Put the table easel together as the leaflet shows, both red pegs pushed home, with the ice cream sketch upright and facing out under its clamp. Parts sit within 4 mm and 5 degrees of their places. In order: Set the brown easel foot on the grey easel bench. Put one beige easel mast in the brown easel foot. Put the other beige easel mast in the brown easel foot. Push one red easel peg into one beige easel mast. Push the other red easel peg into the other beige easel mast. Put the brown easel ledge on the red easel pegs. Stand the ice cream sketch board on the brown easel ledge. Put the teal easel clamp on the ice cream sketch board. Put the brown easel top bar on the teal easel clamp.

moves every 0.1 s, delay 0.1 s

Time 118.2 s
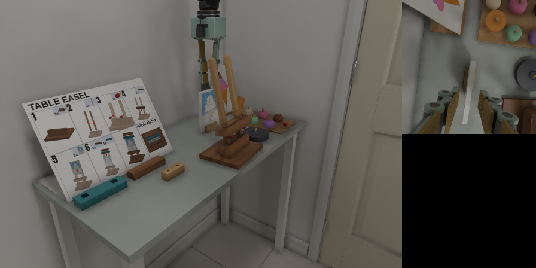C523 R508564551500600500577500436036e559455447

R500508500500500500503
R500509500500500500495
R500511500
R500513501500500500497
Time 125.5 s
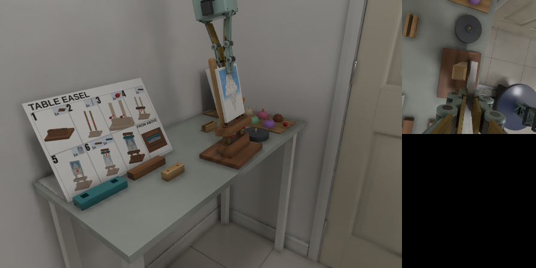C523 R521543494518597486580478444009e562410414

R498504500
R499503500
R500503500
R500502500
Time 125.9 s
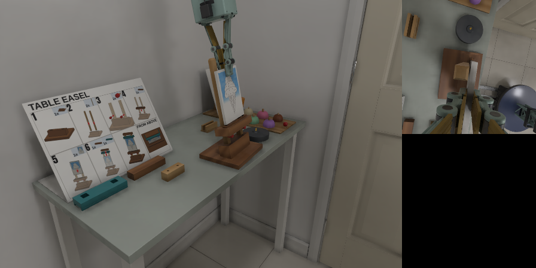C523 R520545494518598487580478444009e561410414

R500501500
hold
R500500500
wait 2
R500500500500499501500
R499500501
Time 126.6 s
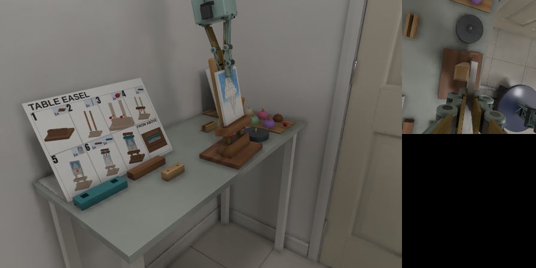C523 R520546494518598487580478444009e561410415

hold
R500501500
R500502500
R500502500
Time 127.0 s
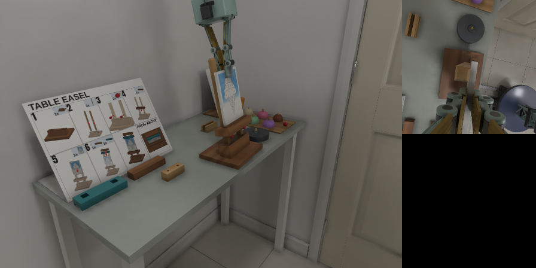C523 R520546494517598487580479444009e561411415

R500502500
R501502500
R500502500
R500502500
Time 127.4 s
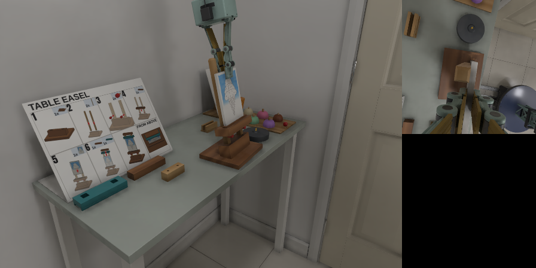C523 R520547494517598487580479444009e561411415

hold
hold
hold
hold
R501502500501500500519
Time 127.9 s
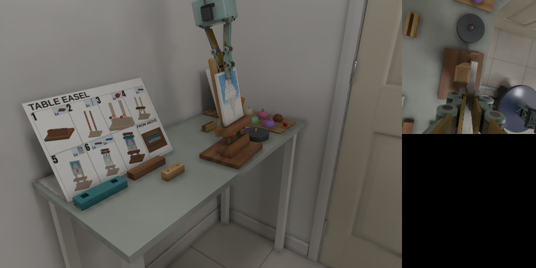C523 R520547494517598487580479444009e561411415

hold
R500502499
hold
hold
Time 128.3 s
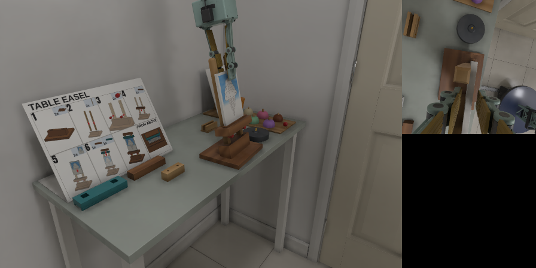C523 R520548494517598488580479444028e561411415

hold
R499496501
R499492502
R498487502
R497483502
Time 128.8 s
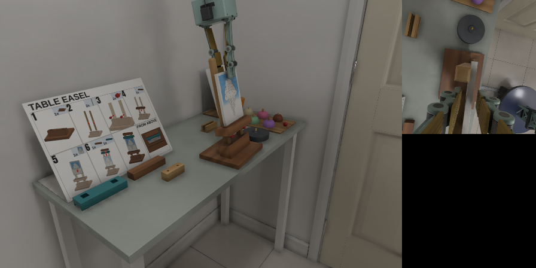C523 R520546494517598488580479444028e561410415

R494478503
R490476506500499500500
R479481514499496501500
R466488521499492501503
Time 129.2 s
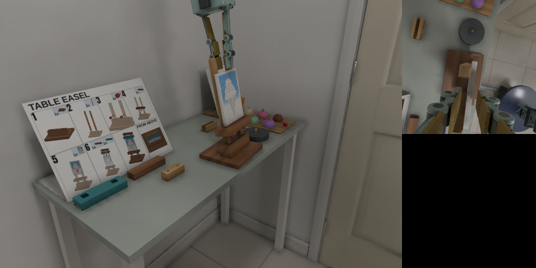C523 R516536497517598489581480445028e560410414

R457498520499488501500
R455503512500485502511
R458505498500483503500
R463507486501482503508
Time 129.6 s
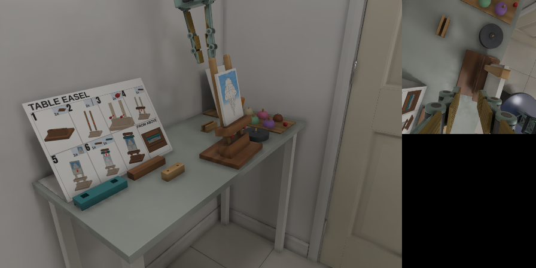C523 R499534503517598490590481462039e550421418

R466508477501482504500
R469509473500482504509
R470511472500482504500
R469513471500482504511
